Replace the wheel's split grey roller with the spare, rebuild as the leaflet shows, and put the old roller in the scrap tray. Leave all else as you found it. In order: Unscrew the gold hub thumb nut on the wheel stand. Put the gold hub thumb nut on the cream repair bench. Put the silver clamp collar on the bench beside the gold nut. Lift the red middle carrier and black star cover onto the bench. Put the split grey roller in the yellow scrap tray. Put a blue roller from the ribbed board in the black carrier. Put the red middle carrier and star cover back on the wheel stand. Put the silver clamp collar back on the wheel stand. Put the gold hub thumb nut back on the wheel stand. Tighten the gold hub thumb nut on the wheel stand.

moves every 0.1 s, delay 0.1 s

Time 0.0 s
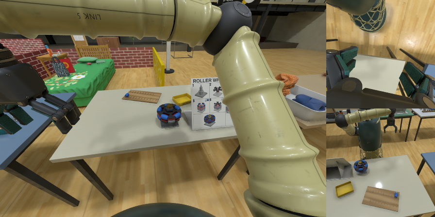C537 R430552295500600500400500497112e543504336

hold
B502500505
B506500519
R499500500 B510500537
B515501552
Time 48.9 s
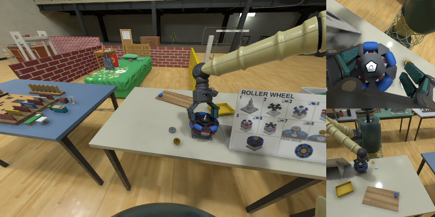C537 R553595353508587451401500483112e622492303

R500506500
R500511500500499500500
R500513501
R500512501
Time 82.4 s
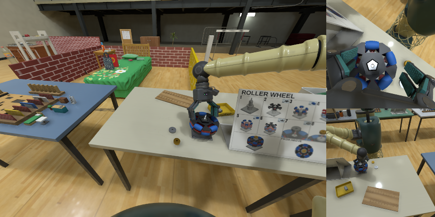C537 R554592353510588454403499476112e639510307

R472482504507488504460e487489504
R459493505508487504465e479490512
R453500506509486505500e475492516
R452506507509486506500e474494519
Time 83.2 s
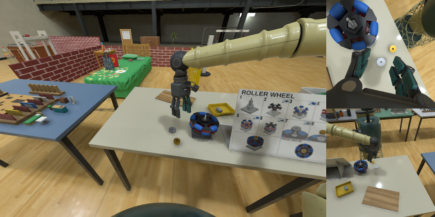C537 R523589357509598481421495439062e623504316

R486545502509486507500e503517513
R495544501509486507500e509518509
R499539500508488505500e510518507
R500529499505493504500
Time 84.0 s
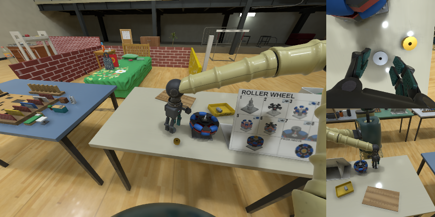C537 R516615358500600500442500418062e623514324

R500506500
R500512500
R500512500
R500509500
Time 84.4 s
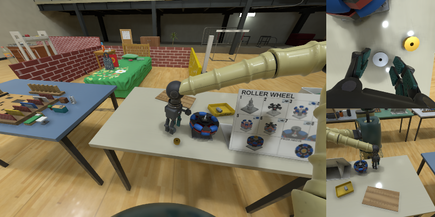C537 R516617358500600500442500419062e623515325

R500506500
R500504500
hold
hold
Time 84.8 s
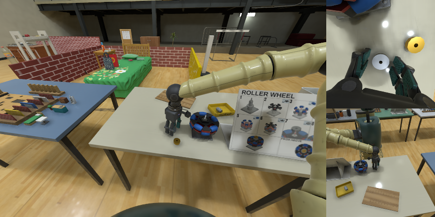C537 R516620358500600500442500419062e622515326

R499500500500500500471
hold
hold
hold
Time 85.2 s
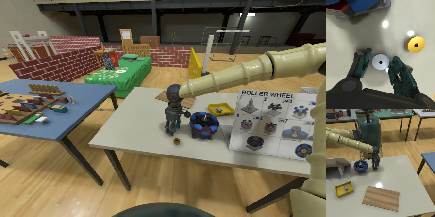C537 R516620358500600500442500419045e622515326

hold
hold
R501488499500496500492e505500496
R502476499500491500500e510497492
R507465499500486500500e514495486
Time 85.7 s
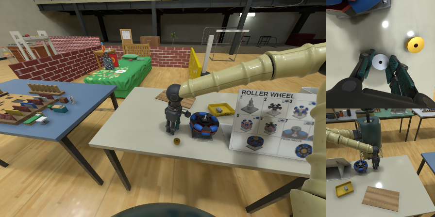C537 R516619358500600500444500417040e623515325

R510460499500483500500e517495483
R514457499500482500500e520496481
R517458499500482500500e520497481
R522462498500481499500e522501480
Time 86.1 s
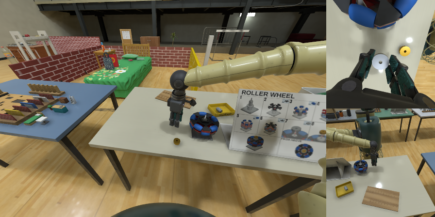C537 R520602358499600500465500406040e630514318

R527467497499481499500
R534475497499481500500
R540481497500481500500
R545488498500482499500e535520475
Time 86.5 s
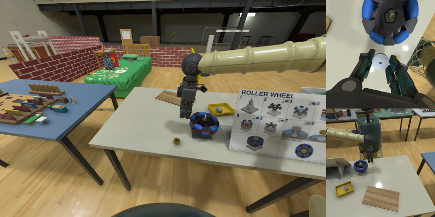C537 R532588357499600500492500400040e642515309

R545493499500482499500e533524477
R540499499500483499500e528522479
R532502497500486499500e522518482
R521503498500491499500
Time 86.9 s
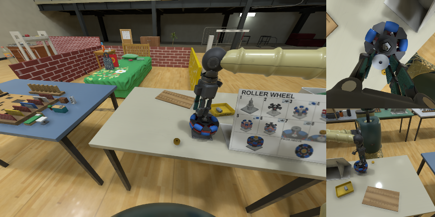C537 R551584357499600500519500402040e656525298

R511504499
hold
hold
hold
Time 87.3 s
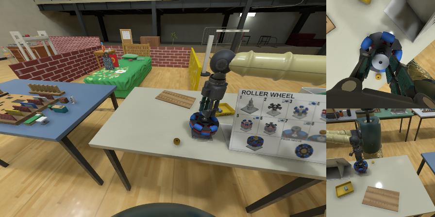C537 R557586356500600500527500404040e661529295

R500500500500499500500
hold
R500502500500500500500
R500503500
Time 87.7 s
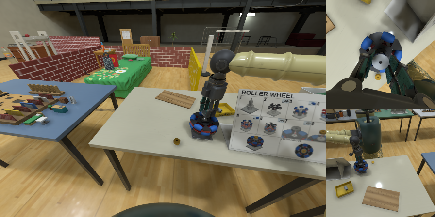C537 R557586356500600500528500404040e661529295

R501505499
R501505499
R500505500
R499505500
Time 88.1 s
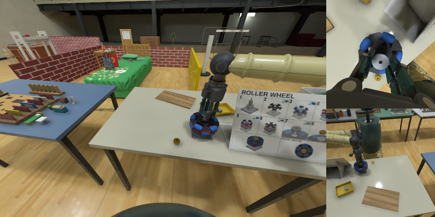C537 R558588356500600500527500404040e661529295

R500505500
R500505499
R500505499
R500505500
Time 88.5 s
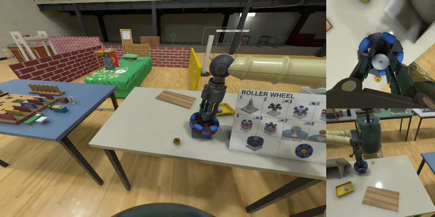C537 R558590356500600500527500404040e661530295

R500505500
R499505500
R499505500
R500504500
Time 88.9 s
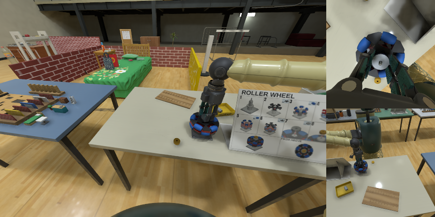C537 R558593356500600500527500404040e662531295

R500504500
R500504500
R500503500
hold
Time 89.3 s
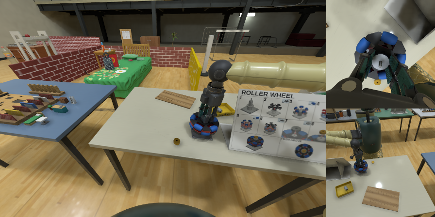C537 R558594356500600500528500404040e662531296

hold
R500500500
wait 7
R500500500500500500516
hold
hold
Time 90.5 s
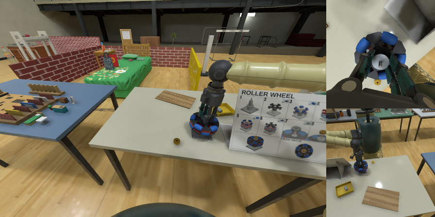C537 R558594356500600500528500404045e662531296

hold
R499497500
R499489500
R498481499500499500500
